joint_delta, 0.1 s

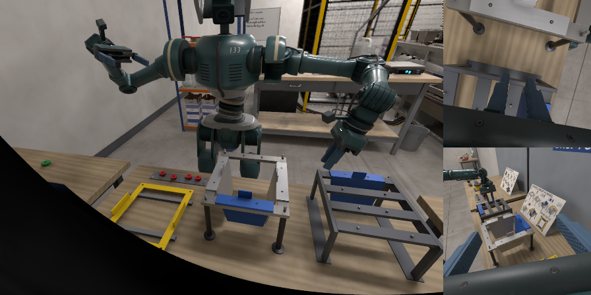R joints -7 67 42 127 -47 65 -41, 344 -249 521, 39 89 -23, 92 -36 15, 110. L joints 62 81 -65 99 -76 82 -74, 407 398 251, 1 -33 -95, -100 -2 0, 24. Torso joints 490. Base. Camera 963 224 613, -83 -23 -52, -25 97 -4

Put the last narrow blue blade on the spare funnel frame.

L478565500481529499418500 B500500500
